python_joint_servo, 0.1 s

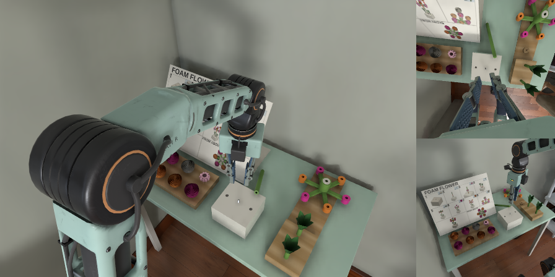R joints -24 16 -19 103 6 62 161, 477 64 208, 0 0 -100, 36 -93 0, 26. Torso joints 230. Base. Camera 84 -157 842, 53 43 -73, 58 -81 -6
arm.servo_j([-0.424, 0.277, -0.337, 1.800, 0.108, 1.083, 2.817])
arm.gripper.move(0.026)
torso.move(0.230)
base.move(0.000, 0.000, 0.000)

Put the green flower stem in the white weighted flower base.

arm.servo_j([-0.381, 0.274, -0.284, 1.798, 0.090, 1.084, 2.493])
